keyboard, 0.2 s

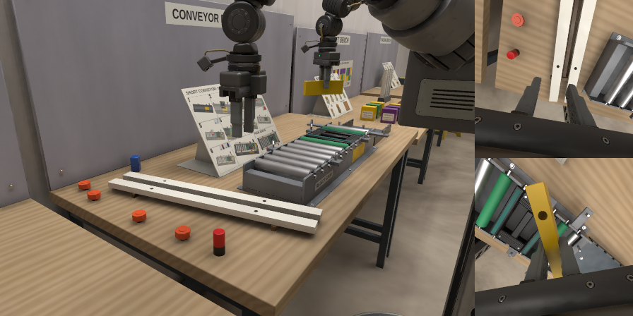R 331 140 1268, 0 100 0, -29 0 96, 18. L 13 168 674, 0 100 0, 51 0 86, 39. Base. Camera 1214, 0 33 95, 100 -1 0

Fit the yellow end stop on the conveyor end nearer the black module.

R> x18 L> w1 B -24 1 -5.9
